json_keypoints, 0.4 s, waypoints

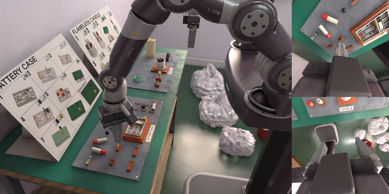R 276 -308 999, 0 0 -100, 0 -100 0, 94. L 480 224 872, 0 1 -100, -81 -59 -1, 0. Camera 295 755 1418, 14 -80 -58, -98 -18 0
{"right": {"points": [276.2, -308.1, 1118.7, 275.9, -251.0, 998.8, 275.9, -365.0, 998.7]}, "left": {"points": [480.0, 223.4, 991.7, 472.3, 218.2, 871.6, 488.5, 230.0, 871.7]}}

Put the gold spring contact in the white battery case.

{"right": {"points": [276.0, -308.2, 1118.8, 275.8, -251.0, 998.9, 275.7, -365.0, 998.7]}, "left": {"points": [471.5, 176.3, 990.8, 470.1, 166.4, 870.8, 474.8, 185.8, 870.8]}}
